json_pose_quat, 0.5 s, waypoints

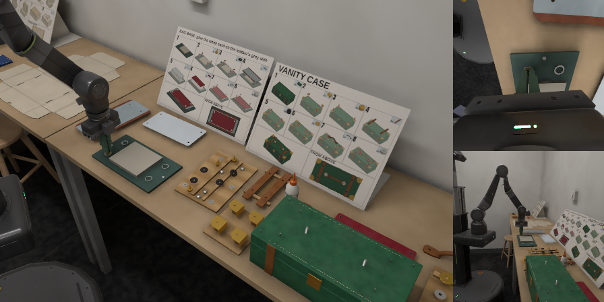R 442 92 36, 0 0 -100, 90 44 0, 3. Base. Camera 312 -955 834, 37 68 -64, 88 -48 0
{"arm": {"position": [0.442, 0.092, 0.036], "rotation": [0.000, -0.529, -0.848, -0.001], "gripper": 0.003}, "base": [0.000, 0.000, 0.000]}

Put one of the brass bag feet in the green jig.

{"arm": {"position": [0.442, 0.092, 0.033], "rotation": [-0.002, -0.529, -0.849, -0.001], "gripper": 0.018}}
